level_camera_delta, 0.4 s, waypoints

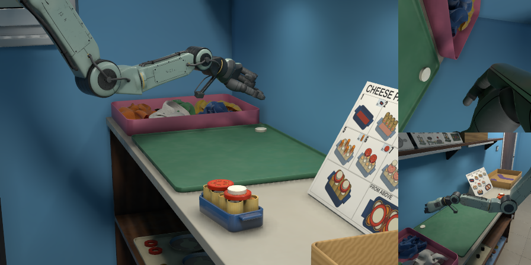R 185 353 2041, 87 50 -3, 3 1 100, 33, tips 20 20 149, 20 92 150, 8 52 89, -13 49 80. Base. Camera 501, 0 23 97, 100 2 0

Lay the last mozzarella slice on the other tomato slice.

R508500584501480500499t500500500i500500500m500500500r500500499
